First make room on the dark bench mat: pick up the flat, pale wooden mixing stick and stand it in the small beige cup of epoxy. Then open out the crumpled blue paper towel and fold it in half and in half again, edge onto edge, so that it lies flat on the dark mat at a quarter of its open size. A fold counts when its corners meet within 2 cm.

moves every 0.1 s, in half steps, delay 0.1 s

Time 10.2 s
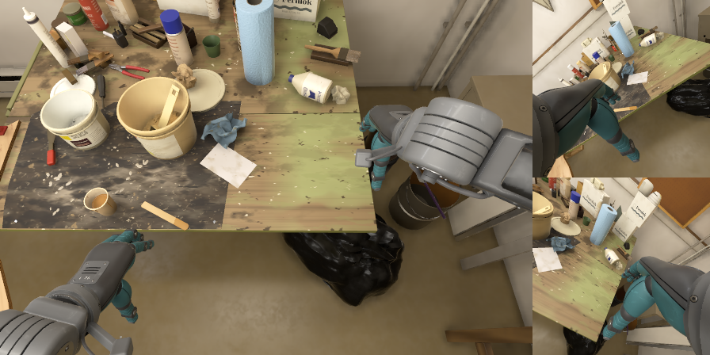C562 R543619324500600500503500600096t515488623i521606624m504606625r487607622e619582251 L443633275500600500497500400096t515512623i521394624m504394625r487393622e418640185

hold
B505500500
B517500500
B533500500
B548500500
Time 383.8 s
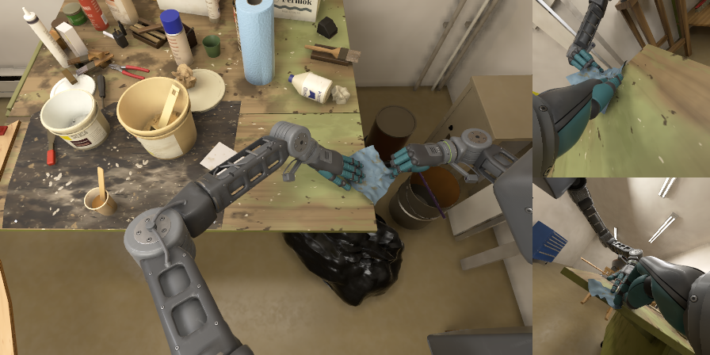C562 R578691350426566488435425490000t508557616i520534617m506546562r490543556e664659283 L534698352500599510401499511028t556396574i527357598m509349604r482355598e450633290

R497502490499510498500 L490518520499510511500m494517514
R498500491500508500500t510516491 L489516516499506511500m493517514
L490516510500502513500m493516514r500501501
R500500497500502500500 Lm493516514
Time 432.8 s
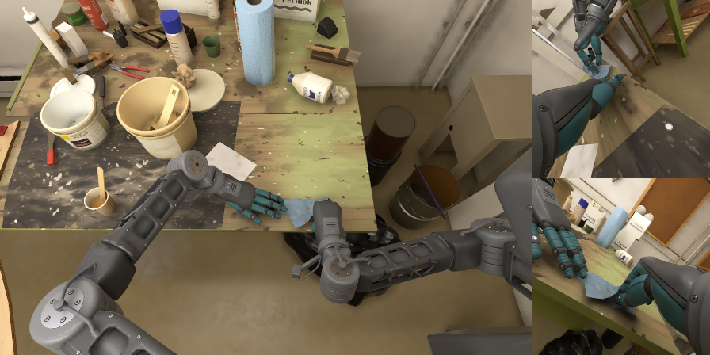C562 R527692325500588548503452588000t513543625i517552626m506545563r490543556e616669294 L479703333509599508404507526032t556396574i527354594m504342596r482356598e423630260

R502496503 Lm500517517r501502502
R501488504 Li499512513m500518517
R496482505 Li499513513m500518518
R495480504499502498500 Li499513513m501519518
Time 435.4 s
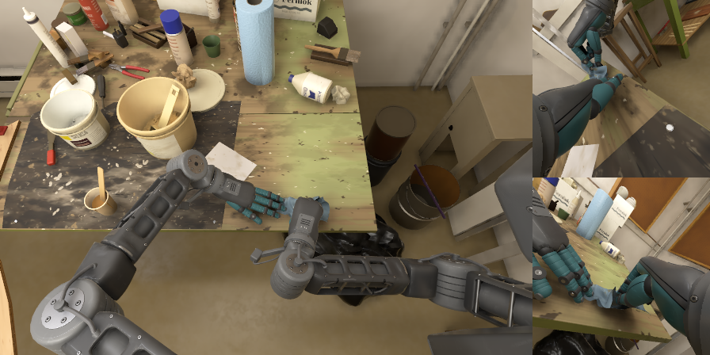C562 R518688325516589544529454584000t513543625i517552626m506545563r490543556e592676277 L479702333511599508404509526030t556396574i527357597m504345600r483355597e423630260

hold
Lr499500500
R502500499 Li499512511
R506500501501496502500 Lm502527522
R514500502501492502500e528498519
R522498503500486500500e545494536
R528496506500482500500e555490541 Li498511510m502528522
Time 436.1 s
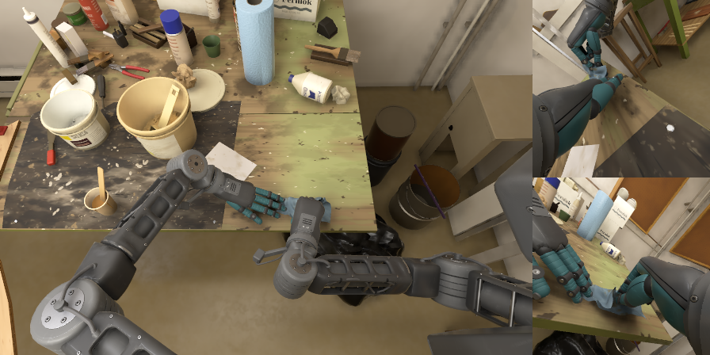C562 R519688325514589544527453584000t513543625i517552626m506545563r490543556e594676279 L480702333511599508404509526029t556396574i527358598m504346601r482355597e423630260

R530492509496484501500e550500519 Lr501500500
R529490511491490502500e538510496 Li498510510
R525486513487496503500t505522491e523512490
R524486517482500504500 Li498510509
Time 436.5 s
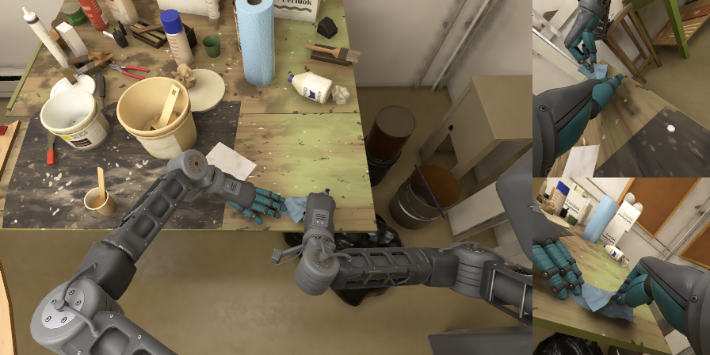C562 R524686327509590543519456588000t512543625i518551626m506545563r490543556e604676283 L480702333511599508404509526029t556396574i527358598m504346601r482355597e423630260

R520482525478504504500 Li499510509
R516484531474506505500 Lm502529523
R514486535469508506500 Li499509509r498502502
R511488537467510506500e485484519 Lr498502502
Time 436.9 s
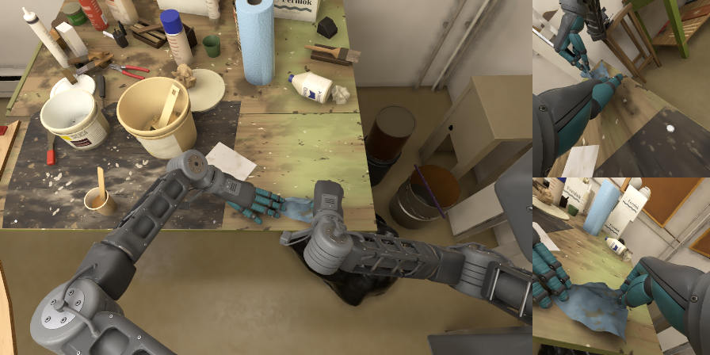C562 R528683331506595530521470593000t510544624i518550625m506545563r490543556e605676283 L480702333511599508404509526029t556396574i526358598m504346601r484354596e423630260

R510492538465510507500e487474533
R508496539466508509500e492470539 Li499509508
R507500538465508510500e494472535 Li500508508r498501502
R505504536466508511500e496472534 Lm503530523
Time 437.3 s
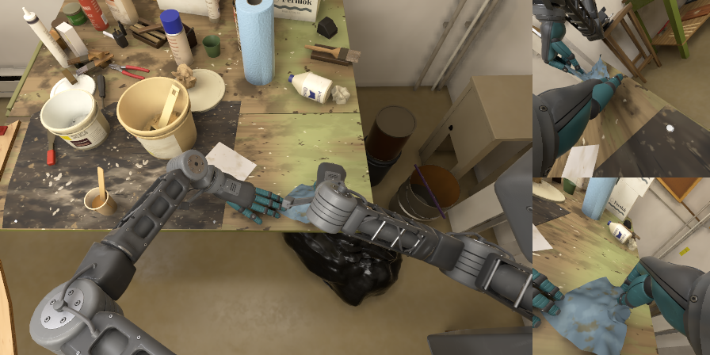C562 R530682337501600507528493596000t509544624i518550625m506545563r490543556e602672288 L479702333511599508404509526029t556396574i526357598m503346601r483355597e423630260

R504504535467508510500e497472532
R504506535469508509500e500472533
R505508532472506509500e501472530 Lm504530523r499500499
R505510529476506508500e507474528
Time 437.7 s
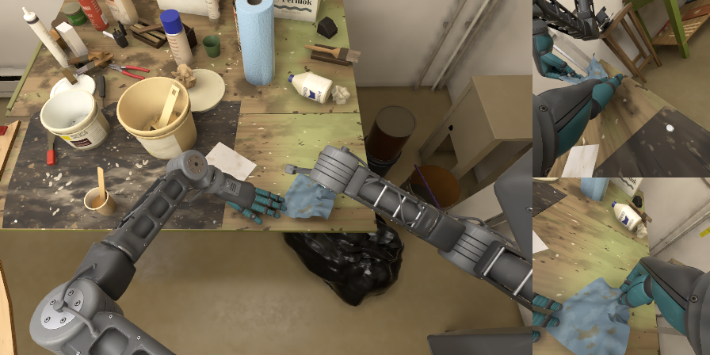C562 R529684343493598481532520592000t509544624i518549625m506545563r490543556e602666295 L479702333511599508404508526029t556396574i527357597m503346600r482355598e423630260

R504512528478506507500e508474527 Li499508508r500501500
R502512526478504507500e507474528 Lm505529523
R504510522481504508500e507478522 Lm506529523
R506508518486504505500e507482515 Li499507508
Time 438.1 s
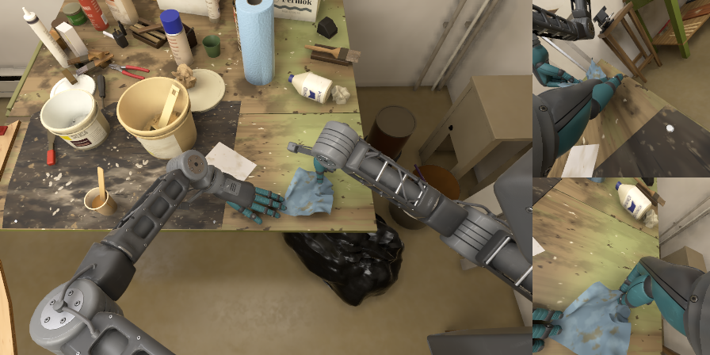C562 R529686347488594468533535588000t509544624i518549625m506545563r490543556e602662299 L479702333511599508404508526029t556396574i527357597m502346601r481356598e423630260

R505504514e505490509 Lr500499500
R505500509497502500500 Li498507507m507529523
Lr501500500
Li497507507m508529523
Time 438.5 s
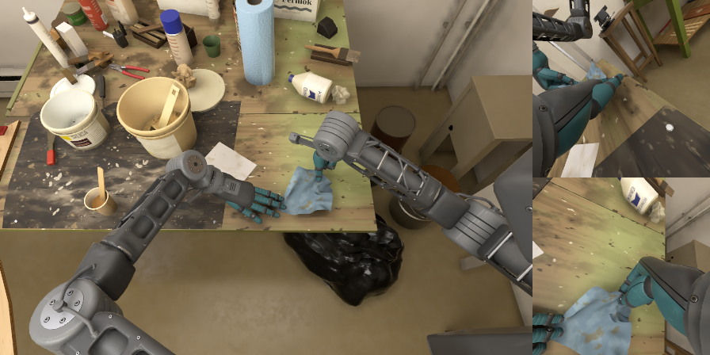C562 R529687348485591462533541585000t509544624i518549625m506545563r490543556e603660301 L479702333511599508404509525030t556396574i528356597m502345600r481355598e423630260

Li497508507m509529523
hold
Li497507507r501500500
R505500504502500499500 Lm509529523
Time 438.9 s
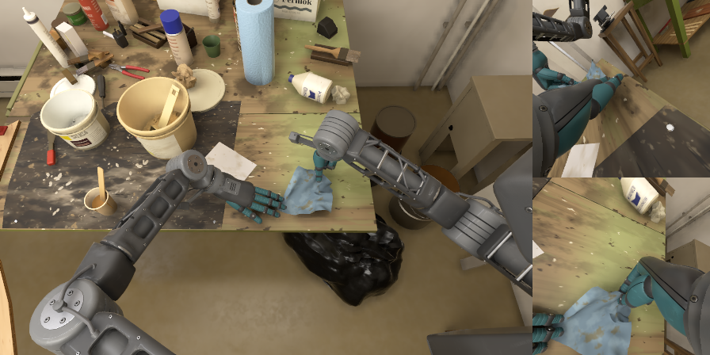C562 R529687348485591461533542585000t509544624i518549625m506545563r490543556e603660301 L479702333511599508404508525029t556396574i527357597m502345600r482355597e423630260

R503502500502498499500e506494505 Lm510529523
R500504497502496499500t508517494i502485493m500500501r500499501e509490508 Li498507508
R496504495500496500500t507500499i500501499m500499505r500498504e509490511 Li498507507
R496502495500496500500t506481501i497520501m500501507r500499505e506492508 Lr499500500
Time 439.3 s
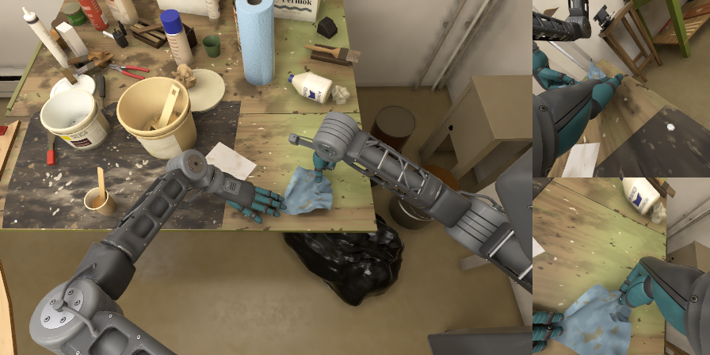C562 R528687348486591462532541586000t509544624i518549625m506545563r490543556e604659301 L479702334511599508404508525029t556396574i527357597m504345600r483355597e423630260

Rt506474501i497526501m500499509r500498507 Li497507507m509529523
R499502496t506473500i497526500m500499507r500498507 Lm509529523
Rt501487499i499512499r500499505
Rt500496500i500503500 Li497506507
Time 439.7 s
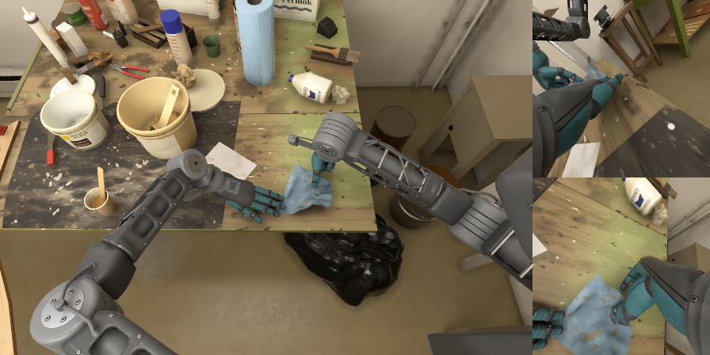C562 R528687348486591462530541586027t515518624i515576626m506544573r490540565e604658302 L479702334511599508404508525029t556396574i527357597m505345600r482355597e423630260

Rt499501500
Li497506506
Rt500501500i500499500
R502498499
R501496502500498500500e506490511 Li497506506m508529523
R505488509500494500500e512478519
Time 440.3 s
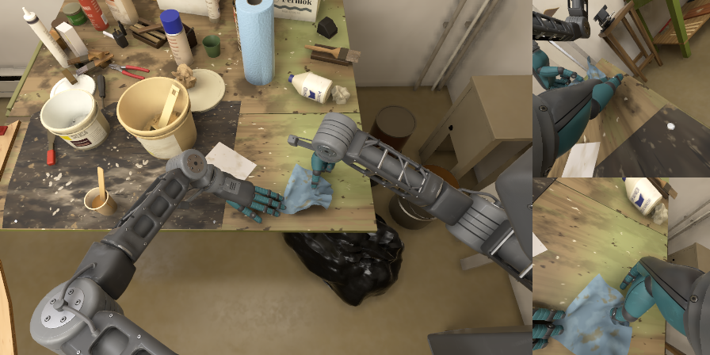C562 R528687348486591462530541586027t515518624i515576626m506544574r490540566e604658302 L479702334511599508403508525029t556396574i527357597m505345600r482355597e423630260

R508480517500490500500e518468526
R515468516500484500500e527458532
R524458512502478499500e541452536 Li497505506
R533450507503474500500e555444538
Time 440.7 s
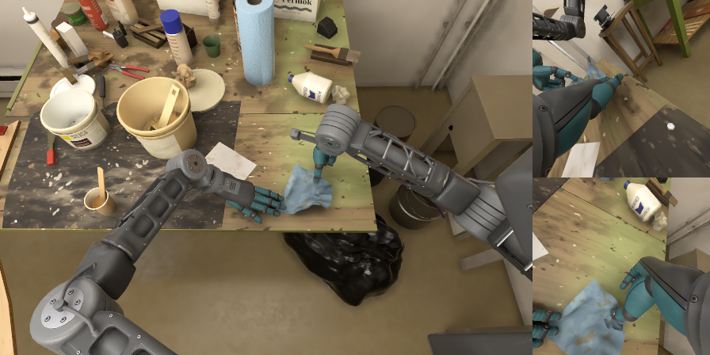C562 R530684351489591461525541588027t515518624i515576626m506544574r490540566e608652307 L479702334511599508403508525029t556396574i526357597m505345600r482355597e423630260

R536446505503472500500e558440536 Li498505506
R536450500503474500500e551448526 Li498505505
R530456499502478499500e538462516 Lm507529523
R522472498502486499500
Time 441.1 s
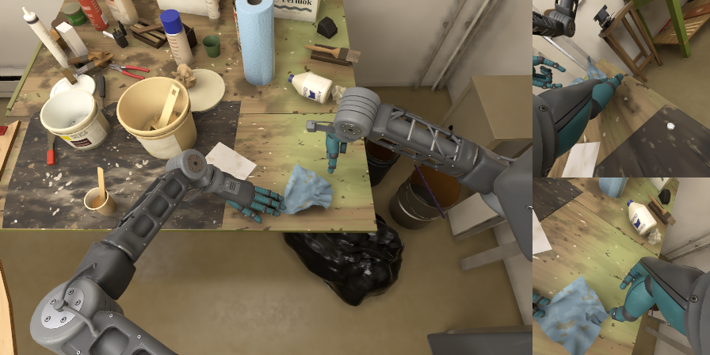C562 R537673353496592462508538592027t515518624i515576626m506544574r490540566e618641314 L479702334511599508404508525030t556396574i526357597m505345600r482355597e423630260

hold
hold
Li499505505
hold
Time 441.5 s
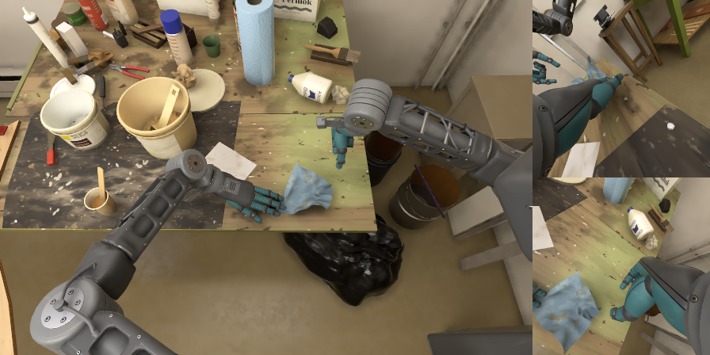C562 R539669353499593463503537593027t515518624i515576626m506544574r490540566e621639315 L479702334511599508403508525030t556396574i526357597m505345600r482355597e423630260

hold
hold
R501502494
Lm506529523
R501502494
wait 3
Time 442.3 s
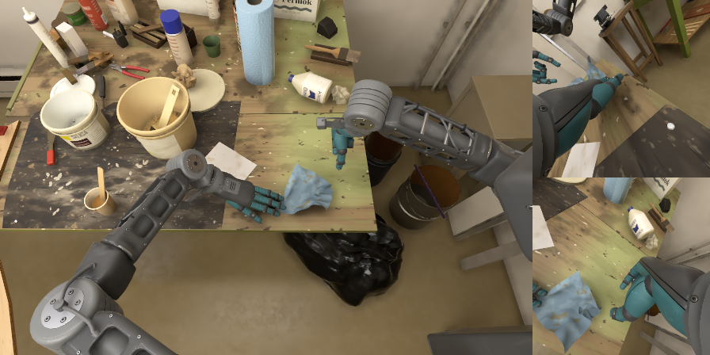C562 R539669352499593463503537593027t515518624i515576626m506544574r490540566e622639315 L479702334511599508403508525030t556396574i526357597m505345600r482355597e423630260

L494522489i499504505
L499514488
L503504488i500504504
L506498488i500503503
L509492488i500503502m505525519
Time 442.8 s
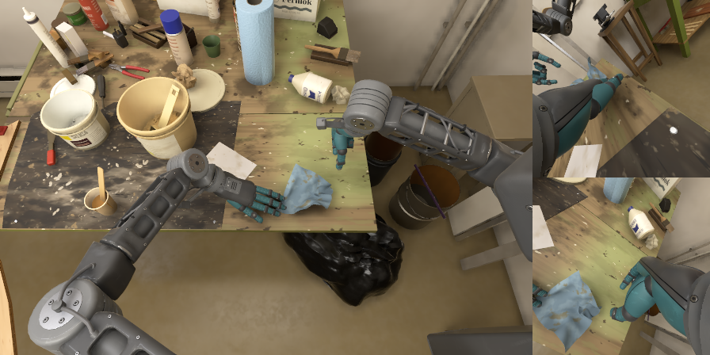C562 R539669352499593463503537593027t515518624i515576626m506544574r490540566e622639315 L480701333509599508403507525026t556396574i526360601m505349604r482355597e423629259

L507486489i501497497m505524517
L503480490500502510500i501495495
L496476495m504516510
L492470496500502503500
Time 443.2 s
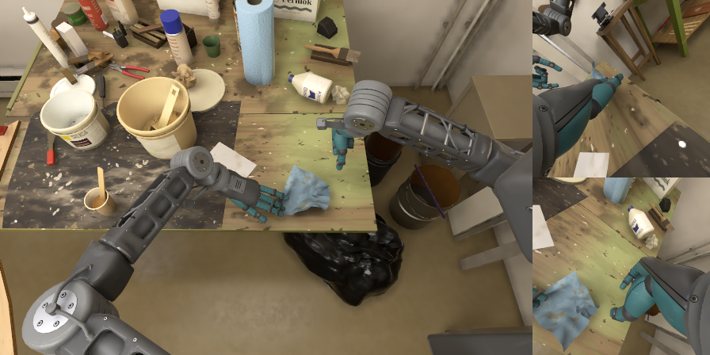C562 R540669352499593463503538593027t515518624i515576626m506544574r490540566e622639315 L482696332506599508403504525020t556396574i527358599m508364617r482355597e422628259

L486464498500500500500m500501501
L471462495498494497500m497486491
L458464492498490497500m495480486
L457468490499488496500m496482486
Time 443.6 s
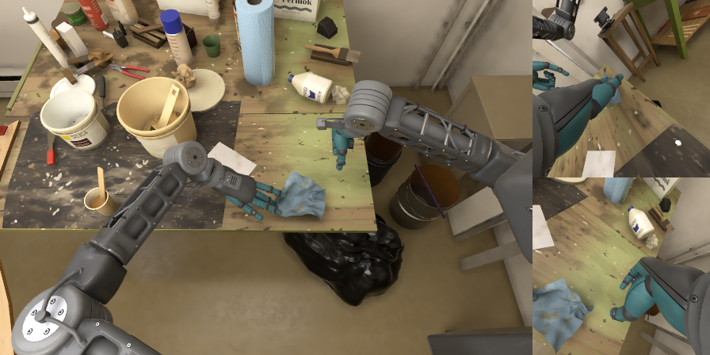C562 R540669352499593463503538593027t515518624i515576626m506544574r490540566e621639315 L479690331506600508403504524018t556396574i527357597m509369621r482355597e420625257

L464474490500490497500m498489491e486480473
L478486494m499492492e492482486
Le498492497
Lm500499498
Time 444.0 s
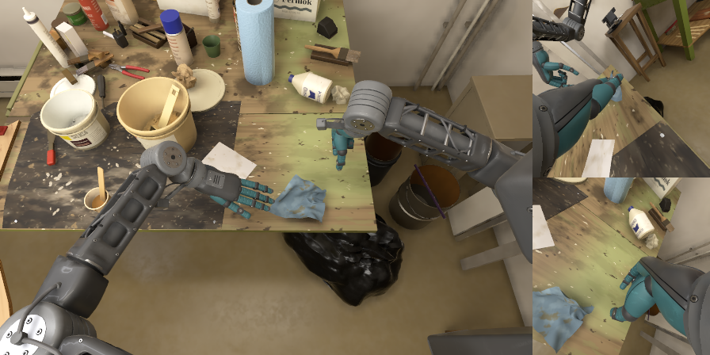C562 R539670352499593462503538593027t515518624i515576626m506544574r490540566e622639315 L471684330508599508402506518028t556396574i527357597m505348604r482355597e417621251

Lm500500499
Lm500500499
Lm500501500
Lm500496495
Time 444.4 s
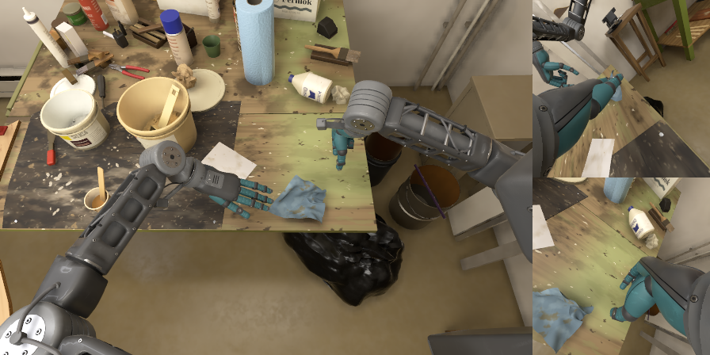C562 R539669352499593463503538593027t515518624i515576626m506544574r490540566e622639315 L471684330508599508402506518027t556396574i527357597m505351607r482355597e417622251

L498500501
hold
hold
hold
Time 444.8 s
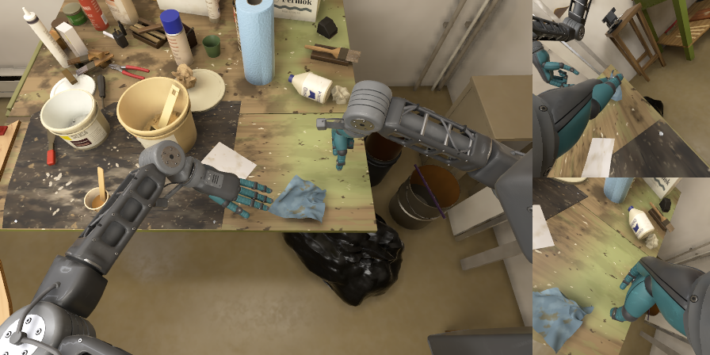C562 R539670352499593462503538593027t515518624i515576626m506544574r490540566e622639315 L471684330508599508402506518027t556396574i527357597m505350606r482355597e417622251

R495502481503492500500t500499500i500501500 L506500501m500501500
R488506459507484502500t500497500i500503500 L510500503499502498500m500497496
R482510435512476503500 L515500503499504498500
R481510424515474503500t500497500i500503500 L518500504500506500500
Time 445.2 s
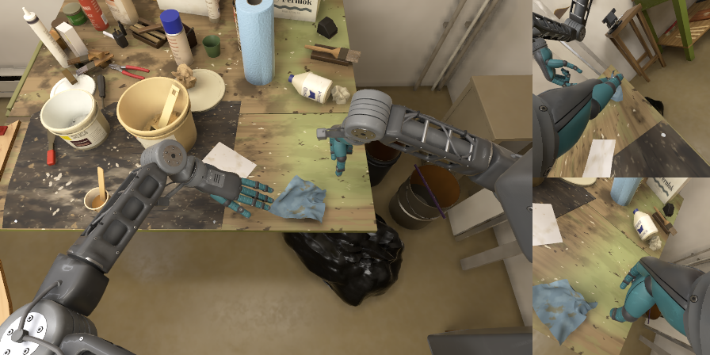C562 R537671345501594467494533594030t515516624i515578626m506544574r490540566e623641314 L473684330509599507402507519027t556396574i527357597m505351607r482355597e418622253

R479508418515472503500t500498500 L521500504
R479510418515470503500t500497500i500503500 L521500504500504500500
R479510418515470503500 L520500502500504500500
R480512419515470503500e506510495 L518500504500506500500
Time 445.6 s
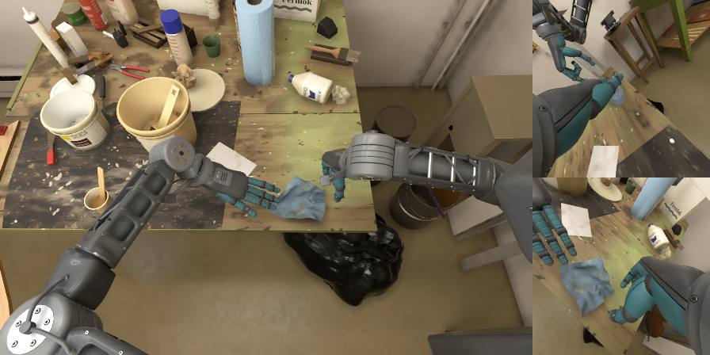C562 R534672331504597477477524594034t515513624i515581626m506544574r490540566e625644312 L477684331508599507403507522027t556396574i527357597m505350606r482355597e419623254

R479514430514476505500 L518500504500506500500
R480520445511480501500 L519500505
R480530468 L518500504500504500500
R481538485 L515502503
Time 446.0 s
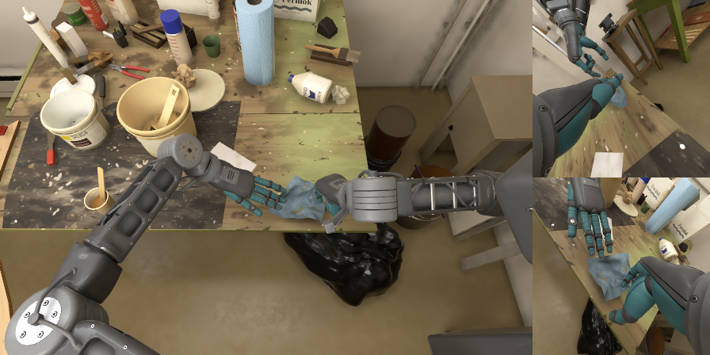C562 R530676319506599487461515591035t515512624i515582626m506544574r490540566e625646311 L480684332509599507403507525027t556396574i527357597m505350606r482355597e420624257

R481542495 L512504503
R484542495501500502500 L511504501
R488538497 L510504500
R493534498 L510504500
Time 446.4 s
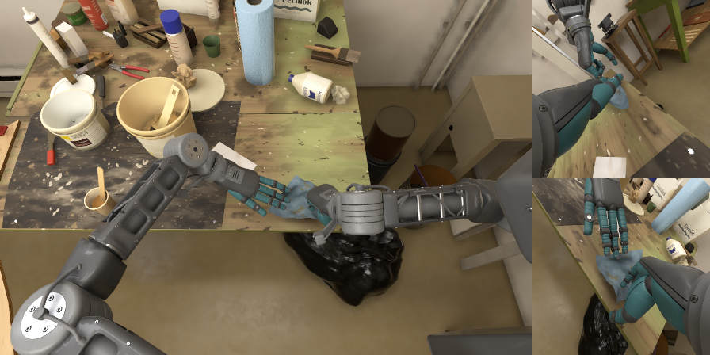C562 R526685317506599487461514591035t515512624i515582626m506544574r490540566e623650309 L483685332509599507404507526027t556396574i527357597m505350606r482355597e421625259

R496530501 L511504501
R498528501 L510504503
R500526500 L510504503
R500526500 L508504501
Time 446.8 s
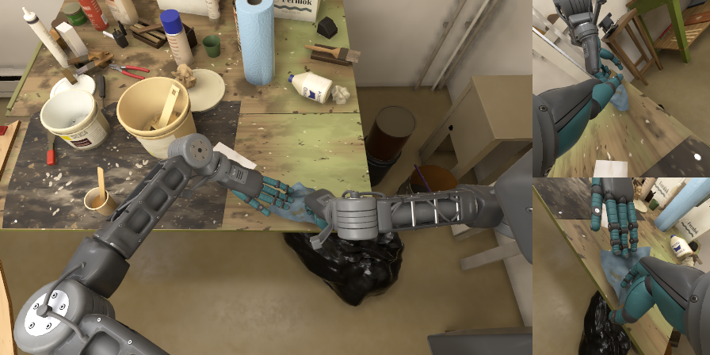C562 R525690317506599487461514591035t515512624i515582626m506544574r490540566e623653308 L485686332509599507404507526027t556396574i527357597m505350606r482355597e421625260

R500522500 L508504501
R500518500e503500500 L506504501
hold
Ri501503500 L502500499
